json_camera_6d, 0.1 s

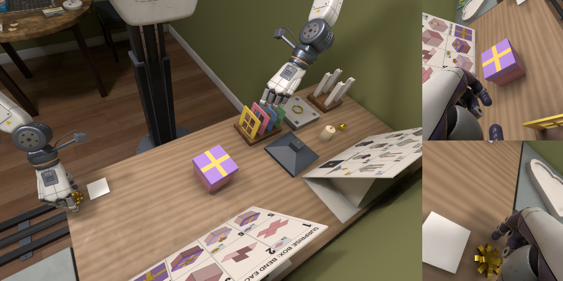R -428 180 664, -7 60 80, 40 75 -52, 42, tips 15 8 124, 15 87 126, 6 44 74, -10 40 66, -22 39 60. L 192 -121 692, -8 59 80, 70 -54 47, 15, tips 17 -25 106, 17 -68 108, 6 -44 74, -10 -40 66, -22 -39 60. Camera 687, 8 -60 -80
{"right": {"position": [-0.428, 0.180, 0.664], "rotation": [0.914, -0.279, 0.293, 0.398, 0.753, -0.523], "gripper": 0.042, "thumb": [0.015, 0.008, 0.124], "index": [0.015, 0.087, 0.126], "middle": [0.006, 0.044, 0.074], "ring": [-0.010, 0.040, 0.066], "little": [-0.022, 0.039, 0.060]}, "left": {"position": [0.192, -0.121, 0.692], "rotation": [-0.712, -0.595, 0.373, 0.698, -0.542, 0.467], "gripper": 0.015, "thumb": [0.017, -0.025, 0.106], "index": [0.017, -0.068, 0.108], "middle": [0.006, -0.044, 0.074], "ring": [-0.010, -0.040, 0.066], "little": [-0.022, -0.039, 0.060]}}

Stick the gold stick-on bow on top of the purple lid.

{"right": {"position": [-0.428, 0.180, 0.664], "rotation": [0.914, -0.279, 0.294, 0.398, 0.753, -0.524], "gripper": 0.038, "thumb": [0.015, 0.012, 0.124], "index": [0.015, 0.082, 0.126], "middle": [0.006, 0.043, 0.074], "ring": [-0.010, 0.040, 0.067], "little": [-0.021, 0.039, 0.060]}, "left": {"position": [0.192, -0.121, 0.692], "rotation": [-0.712, -0.595, 0.373, 0.698, -0.542, 0.468], "gripper": 0.016, "thumb": [0.017, -0.025, 0.106], "index": [0.017, -0.068, 0.107], "middle": [0.007, -0.044, 0.074], "ring": [-0.010, -0.041, 0.066], "little": [-0.021, -0.039, 0.059]}}
